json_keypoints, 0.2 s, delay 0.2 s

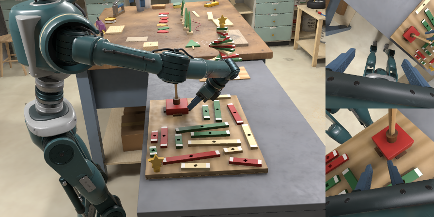R 463 -218 83, -43 50 -75, 76 65 0, 36. L 401 112 430, 0 0 -100, 0 -100 0, 110. Base. Camera -139 -1273 708, 36 81 -47, 90 -44 -7
{"right": {"points": [515.0, -277.8, 172.9, 442.3, -235.6, 82.8, 484.5, -199.5, 82.8]}, "left": {"points": [401.3, 111.7, 550.5, 401.5, 46.6, 430.5, 401.3, 176.6, 430.5]}, "base": [0.0, 0.0, 0.000]}

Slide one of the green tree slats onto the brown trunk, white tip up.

{"right": {"points": [536.3, -311.3, 164.3, 459.3, -295.6, 69.5, 489.0, -248.6, 69.5]}, "left": {"points": [401.5, 111.6, 550.4, 401.6, 46.6, 430.5, 401.4, 176.6, 430.4]}}
